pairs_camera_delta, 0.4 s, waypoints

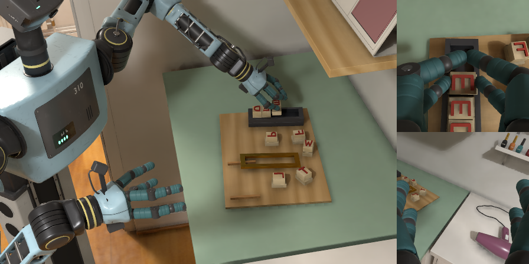R -68 104 1150, 88 -29 38, 45 27 -85, 112, tips 19 -66 131, 19 66 131, -19 66 131, -19 -66 131. L 246 -99 1809, 77 53 35, -6 61 -79, 0, tips 19 10 127, 19 -3 124, -19 -21 131, -19 21 131. Base. Camera 1141, -8 -79 -61

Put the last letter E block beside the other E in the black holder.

R: position x=+0 y=+0 z=+0 rotation rx=+0.0 ry=+0.0 rz=-0.1 | L: position x=-1 y=+9 z=+8 rotation rx=+0.4 ry=-0.2 rz=+0.3 thumb thumb_x=+0 thumb_y=-2 thumb_z=-1 index index_x=+0 index_y=+2 index_z=-1 middle middle_x=+0 middle_y=+22 middle_z=-9 ring ring_x=+0 ring_y=-21 ring_z=-8 | base forward=+0 left=+0 turn_left=+0.0
